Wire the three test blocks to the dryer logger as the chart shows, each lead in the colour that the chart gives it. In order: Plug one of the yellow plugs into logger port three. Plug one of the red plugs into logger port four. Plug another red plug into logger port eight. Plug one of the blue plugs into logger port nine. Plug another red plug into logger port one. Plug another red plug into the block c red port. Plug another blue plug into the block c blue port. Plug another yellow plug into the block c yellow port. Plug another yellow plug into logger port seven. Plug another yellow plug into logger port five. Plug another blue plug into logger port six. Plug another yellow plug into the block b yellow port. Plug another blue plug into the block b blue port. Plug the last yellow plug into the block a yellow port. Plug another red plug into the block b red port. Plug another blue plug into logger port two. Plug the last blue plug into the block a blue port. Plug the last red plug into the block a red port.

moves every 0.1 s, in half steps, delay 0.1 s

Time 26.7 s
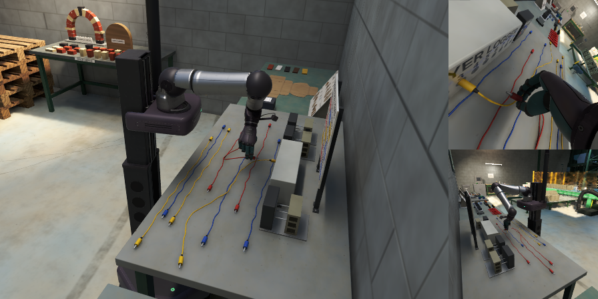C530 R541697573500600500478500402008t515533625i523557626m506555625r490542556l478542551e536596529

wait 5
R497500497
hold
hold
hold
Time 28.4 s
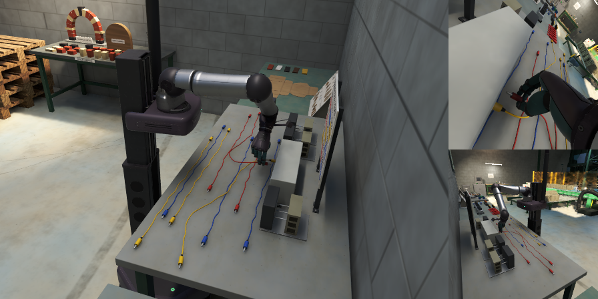C530 R558700567500600500467500406008t515533625i523557626m506555625r490542556l478542551e536599529

R527500490
R520500492
R512498496
R505498498
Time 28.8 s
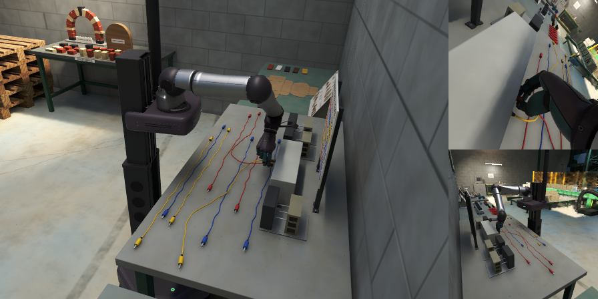C530 R562701566500600500467500406008t514533625i523557625m506555625r490542556l478542551e536599528

hold
hold
R505498498t503522492i498489496r500501500
R510498495t503523492m499491495
R515498494
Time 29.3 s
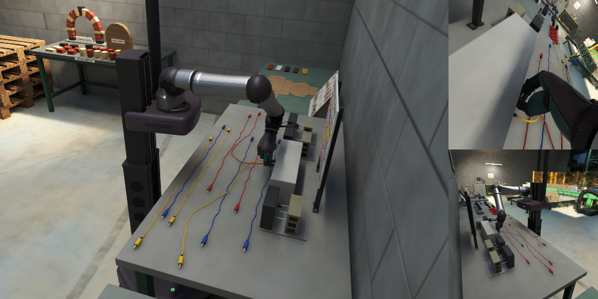C530 R563700566500600500467500406008t513534625i523557625m506555625r490543556l478542551e536599529

R518498496
R520496496
R520496496
R523496495
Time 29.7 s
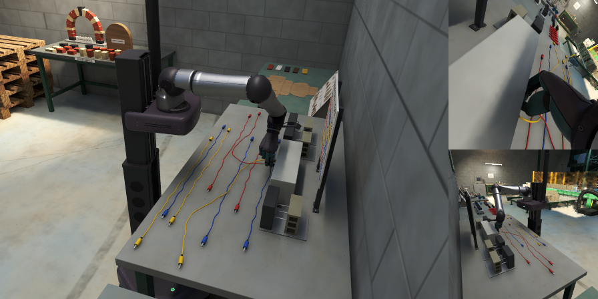C530 R565700566500600500467500406008t512534625i523558626m505555625r490543556l478542551e537600529

R525496496
R523496495
hold
hold
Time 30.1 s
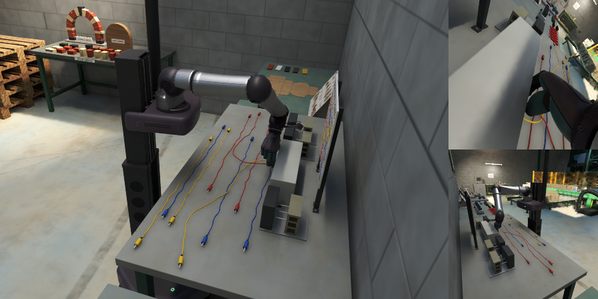C530 R566700566499600500467500406008t511535624i523558626m505556625r490543556l478542551e537600530

hold
R503498499t506519493i499489496m500491496l501499501
R492500499t505509497i500497498m501499498r500499502
R490500499t504497499i500505499m501507499r500498507l501497505
R490498499t503493500i500508500m501510500r500498505l501498508
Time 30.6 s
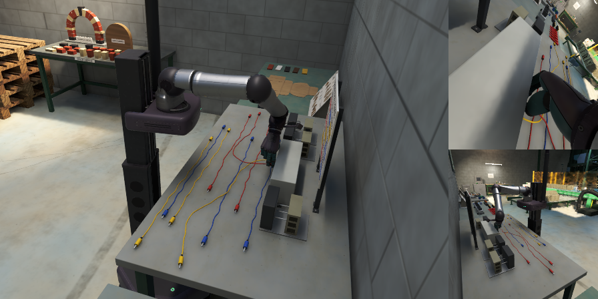C530 R566700566500600500467500406009t512534624i524559626m505557625r490542557l478541552e537599530

R485488501t503492500i500508500m501511501r500499504
R474474502i500505500m501506500r500500502
R456458498t500498500i500501500m501501500r500500502
R440448484500504500500m500499500r500500502
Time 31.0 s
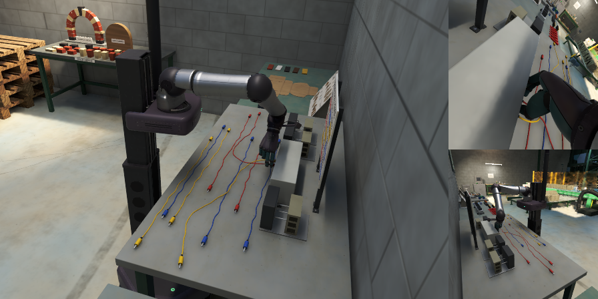C530 R563698566501600500467500406026t515527624i523567625m506567625r490541563l479539559e536596528

R431452455499518502500r500500502e463462441
R427462424499536502500r500500502e450472419
R430476397499558502500
R433486382500574500500
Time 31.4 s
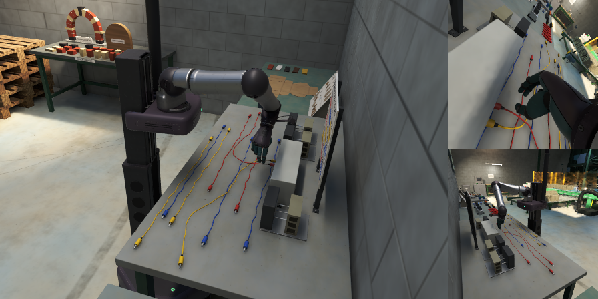C530 R552690558500600500455500411025t515527624i524566625m506566625r490540565l479540559e528591516

R438496379500582500500
R443500383500586500500
R446500386500588500500e409500414
R447500389500588500500e403502418
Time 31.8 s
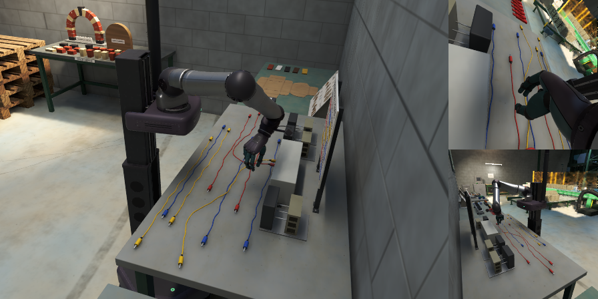C530 R542690537501600500419500442025t515527624i524566625m506566625r490540566l479540559e514589500

R446500386500588500500e399500425
R447504384499586502500e398500433
R445512384499582502500e398508439
R447522389500574500500
